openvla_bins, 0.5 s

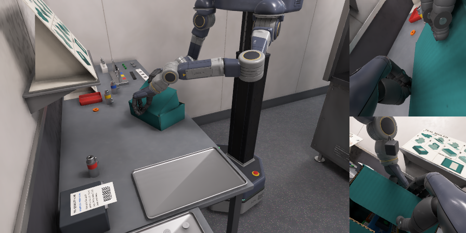R -75 -134 1126, -34 91 -23, -45 -37 -81, 47, tips 15 16 124, 21 78 126, 4 78 126, -13 79 122, -27 81 109. L -144 -23 1054, -13 88 45, 93 26 -24, 0, tips 14 -47 122, 21 -51 126, 4 -49 124, -12 -51 122, -27 -53 109. Base. Camera 570, -4 -87 -50

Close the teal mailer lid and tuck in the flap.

135 133 145 171 144 97 124 127 127 128 127 128 127 128 128 128 128 128 128 128 128 128 128 128 128 128 128 128 1 127 134 132 128 125 130 128 126 129 128 128 128 128 128 128 128 128 128
